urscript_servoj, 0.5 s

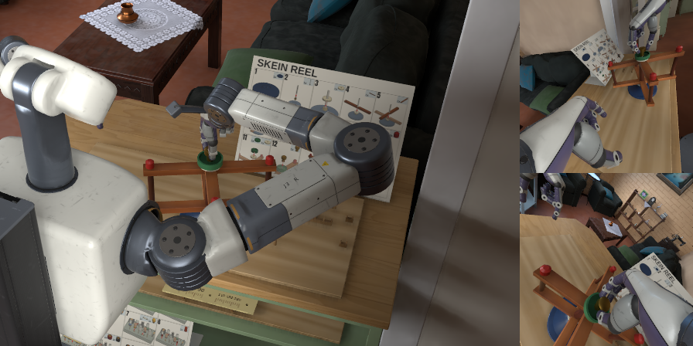R joints 113 42 -105 121 77 -57 53, 491 -64 957, -1 0 -100, 83 55 -1, 20, tips 14 28 124, 24 64 125, 5 63 125, -10 42 56, -22 42 51. L joints 47 73 -37 115 103 -68 3, 457 252 931, -21 -27 -94, -79 62 0, 46, tips 15 -5 125, 15 -89 126, 6 -43 74, -10 -40 66, -21 -39 59. Torso joints 593. Base. Camera -631 -614 1928, 72 28 -64, 40 -92 6
servoj([1.9675, 0.7313, -1.8287, 2.1076, 1.3405, -0.9879, 0.9164]) # right
rq_move(201) # right
set_thumb([0.014, 0.028, 0.124]) # right
set_index([0.024, 0.064, 0.125]) # right
set_middle([0.005, 0.063, 0.125]) # right
set_ring([-0.010, 0.042, 0.056]) # right
set_little([-0.022, 0.042, 0.051]) # right
servoj([0.8130, 1.2684, -0.6385, 2.0099, 1.7896, -1.1898, 0.0575]) # left
rq_move(134) # left
set_thumb([0.015, -0.005, 0.125]) # left
set_index([0.015, -0.089, 0.126]) # left
set_middle([0.006, -0.043, 0.074]) # left
set_ring([-0.010, -0.040, 0.066]) # left
set_little([-0.021, -0.039, 0.059]) # left
set_torso([0.593])
set_base([0.000, 0.000, 0.0000])

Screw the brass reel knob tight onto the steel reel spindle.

servoj([2.0347, 0.4041, -1.8599, 2.0375, 1.3410, -1.5907, 2.0577]) # right
rq_move(241) # right
set_thumb([0.017, 0.042, 0.121]) # right
set_index([0.023, 0.056, 0.123]) # right
set_middle([0.005, 0.056, 0.122]) # right
set_ring([-0.010, 0.044, 0.055]) # right
set_little([-0.021, 0.041, 0.051]) # right
servoj([0.8145, 1.2684, -0.6377, 2.0091, 1.7909, -1.1917, 0.0576]) # left
set_index([0.015, -0.088, 0.126]) # left
set_ring([-0.010, -0.041, 0.065]) # left
set_torso([0.592])
set_base([0.000, 0.000, 0.0001])
